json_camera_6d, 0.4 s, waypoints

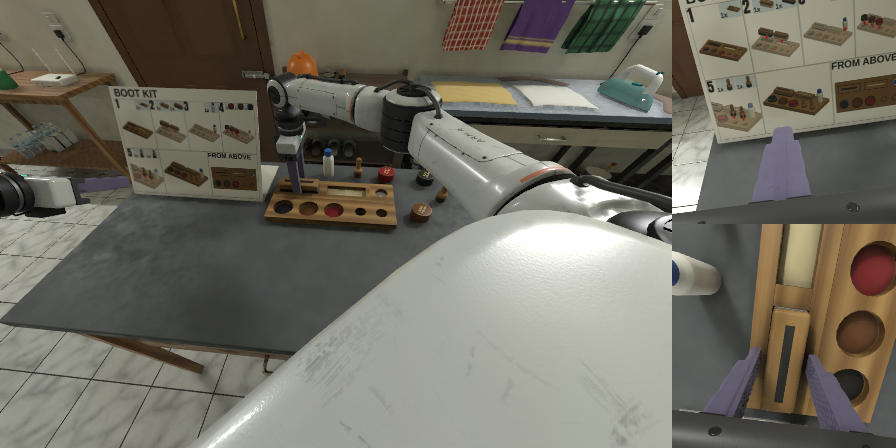R -114 -127 694, 0 66 75, -10 75 -66, 54. L -499 -97 519, 8 -27 96, 100 7 -7, 0. Base. Head -40 49. Camera 1279, 0 -66 -75
{"right": {"position": [-0.114, -0.127, 0.694], "rotation": [0.995, 0.071, -0.064, -0.096, 0.747, -0.658], "gripper": 0.054}, "left": {"position": [-0.499, -0.097, 0.519], "rotation": [0.048, -0.959, -0.279, 0.995, 0.069, -0.066], "gripper": 0.000}, "base": [0.000, 0.000, 0.000], "head": [-0.698, 0.849]}

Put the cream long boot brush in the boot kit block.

{"right": {"position": [-0.108, -0.143, 0.675], "rotation": [0.995, 0.071, -0.064, -0.096, 0.747, -0.658], "gripper": 0.059}, "left": {"position": [-0.499, -0.097, 0.519], "rotation": [0.048, -0.959, -0.279, 0.995, 0.068, -0.066], "gripper": 0.000}, "base": [0.000, 0.000, 0.000], "head": [-0.697, 0.850]}
